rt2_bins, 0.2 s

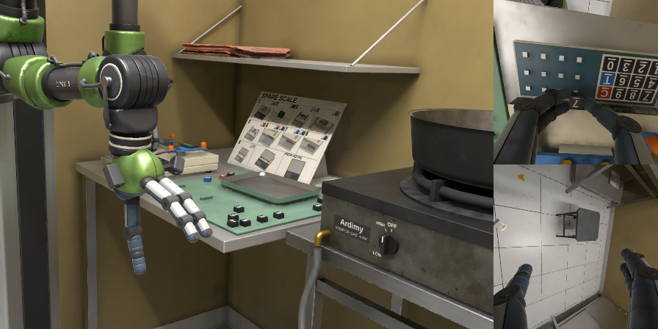R 335 -398 148, 48 -34 -81, 66 -47 58, 126, tips 0 -75 146, 12 74 147, -12 74 147. L 23 598 81, 0 1 -100, -72 70 1, 15, tips 0 17 145, 12 -15 146, -12 -16 146. Base. Camera 498 -1076 423, -8 97 -21, 99 9 5

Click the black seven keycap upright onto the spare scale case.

0 128 128 128 128 128 128 0 128 128 128 128 128 128 128 128 128 127 128 124 126 128 126 254 128 128 128 128 128 128 128 128 128 128 128 128
